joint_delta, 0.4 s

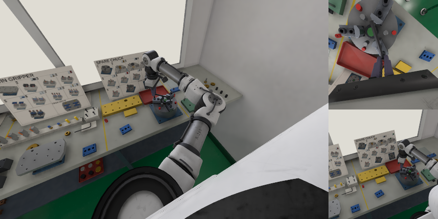R joints 65 89 -79 88 89 -101 157, 762 -212 1009, 0 0 -100, -71 70 0, 7. Torso joints 683. Base. Head -26 49. Camera 240 -34 1472, 60 -29 -75, -44 -90 0

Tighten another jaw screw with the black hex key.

R500491503503489499058493 T504 B500500500
